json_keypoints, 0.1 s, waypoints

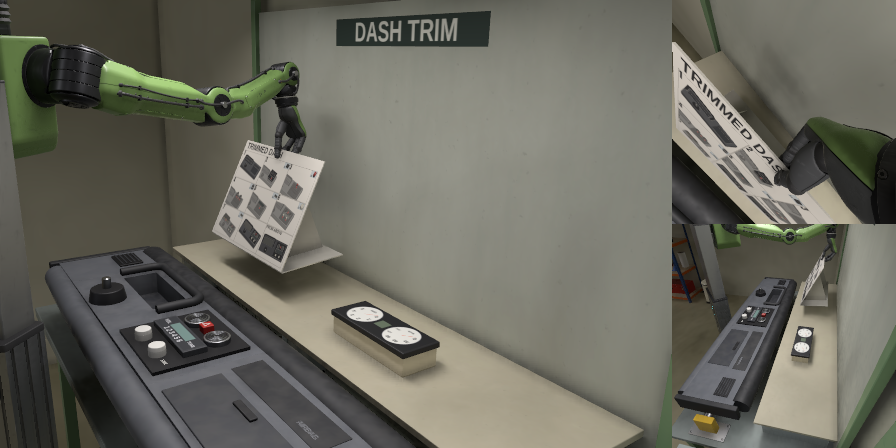R 594 -411 1217, -58 17 -80, 68 -45 -58, 0, tips 15 38 124, 21 51 126, 4 49 125, -12 47 122. Base. Camera -1042 -999 1505, 93 24 -27, 25 -97 1
{"arm": {"points": [663.4, -431.6, 1312.8, 587.5, -406.5, 1222.8, 601.0, -415.5, 1211.1], "thumb": [15.0, 38.2, 124.1], "index": [20.8, 50.8, 125.8], "middle": [3.7, 49.4, 124.8], "ring": [-12.4, 46.9, 121.6]}, "base": [0.0, 0.0, 0.000]}

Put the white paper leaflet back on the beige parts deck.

{"arm": {"points": [664.2, -431.7, 1262.3, 587.5, -406.5, 1172.8, 601.0, -415.5, 1161.0], "thumb": [17.1, 75.3, 103.6], "index": [18.3, 26.7, 113.6], "middle": [4.4, 43.4, 121.8], "ring": [-11.8, 43.2, 119.2]}, "base": [0.1, 0.0, -0.001]}
